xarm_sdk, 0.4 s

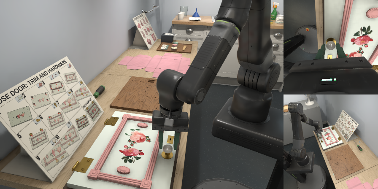R 234 394 53, 0 0 -100, 87 49 0, 37. Base. Camera -24 922 545, 51 -73 -46, -82 -57 0
arm.set_servo_cartesian([234.1, 393.6, 52.9, 179.9, -0.2, 119.4])
arm.set_gripper_position(286)
base.move(0.0, 0.0, 0.0)

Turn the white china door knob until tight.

arm.set_servo_cartesian([234.0, 394.2, 51.2, 180.0, -0.1, 134.2])
base.move(0.2, -0.1, 0.0)
